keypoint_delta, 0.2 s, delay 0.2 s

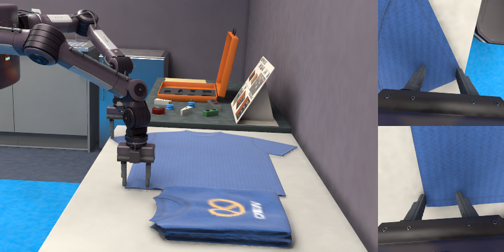R -138 573 1463, 1 100 0, 100 -1 -2, 60. L -249 573 1968, 0 100 0, -100 0 2, 60. Base. Camera 1387, 1 26 97, 100 -4 0

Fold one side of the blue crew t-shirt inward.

R502502499502499501493500501 L500501500505500501496500501 B500500500
